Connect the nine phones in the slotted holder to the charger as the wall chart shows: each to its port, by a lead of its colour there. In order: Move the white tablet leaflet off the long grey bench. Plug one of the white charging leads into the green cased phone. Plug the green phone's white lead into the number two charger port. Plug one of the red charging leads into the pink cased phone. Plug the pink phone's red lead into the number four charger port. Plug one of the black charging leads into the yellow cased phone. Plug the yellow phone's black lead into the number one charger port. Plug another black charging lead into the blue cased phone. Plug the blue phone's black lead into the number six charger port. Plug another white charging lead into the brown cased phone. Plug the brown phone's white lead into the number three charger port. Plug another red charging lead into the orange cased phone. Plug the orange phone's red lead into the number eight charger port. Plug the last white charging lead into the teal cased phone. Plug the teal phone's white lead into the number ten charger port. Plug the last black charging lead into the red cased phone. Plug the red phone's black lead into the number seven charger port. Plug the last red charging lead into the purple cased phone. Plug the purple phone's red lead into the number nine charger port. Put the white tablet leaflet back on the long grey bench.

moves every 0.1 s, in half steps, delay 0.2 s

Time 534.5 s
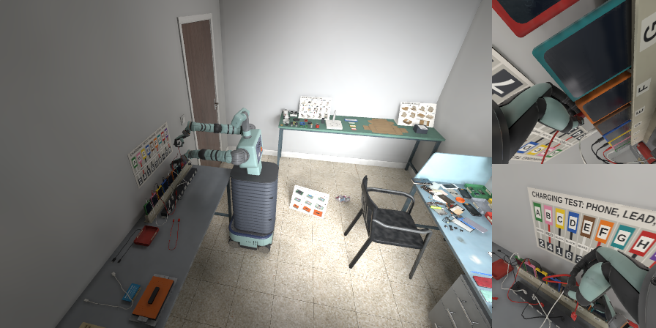C533 R365733672496581441401503511000t514532590i516544591m505538554e434727749 L339795691481528406598507482005t510470604i517454605m503452606e414750677

L534458525502502497500t501510500i500489500m500490500
L550444514505504494500t502509500i500489500m500490500e482438471
L565428505507504491500e481420457
L579416494507502491500e487412446
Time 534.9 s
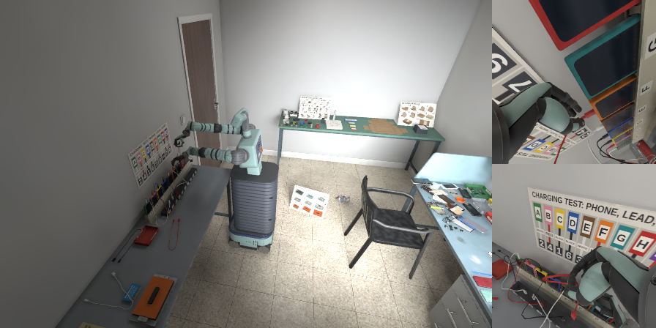C533 R365733673496581441401503511000t514532590i516544591m505538554e434727749 L344787697480530407598505481018t510476604i517446605m503445605e413741675

L585414480507500491500t501501501m501499500e494410447
L577424467508500493500i501499500e503412448
L566438458505498497500
L550456463504496498500
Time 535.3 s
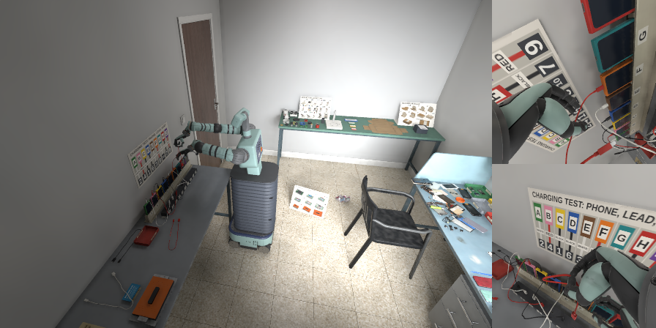C533 R365733672496581441401503510000t514532590i516544591m505538554e434727749 L361771694478537410597501477027t512481604i517441605m503440606e411720661

L534470473
L517482488501496498500
L507492498
hold
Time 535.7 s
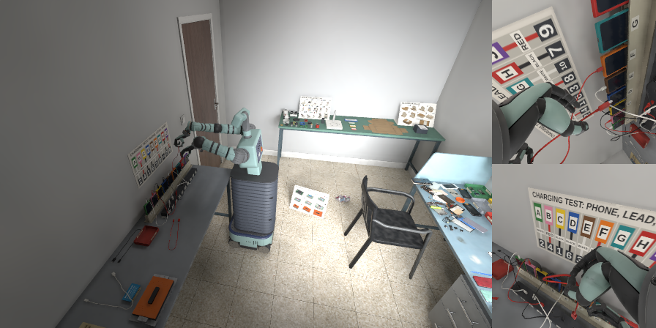C533 R365733672496581441401503511000t514532590i516544591m505538554e434727749 L370762687479540411597501477027t512481605i518440605m504440606e413710656

hold
L498512496500506500500
L490530490500512500500
L485542483500516500500
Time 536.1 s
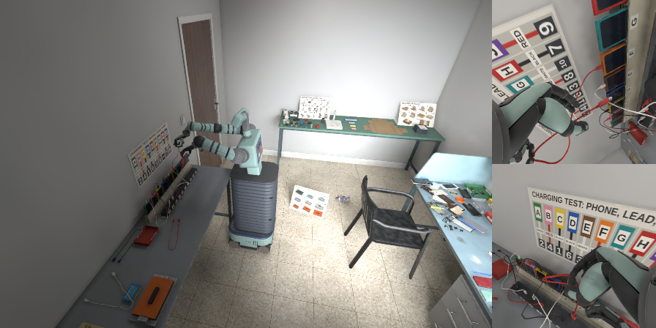C533 R365733673496581441401503511000t514532590i516544591m505538554e434727749 L370763687479541411597500478027t512481605i518440605m504440606e413711655

L483548479500520500500
L481544475500516500500
L483534474500510500500
L487524474
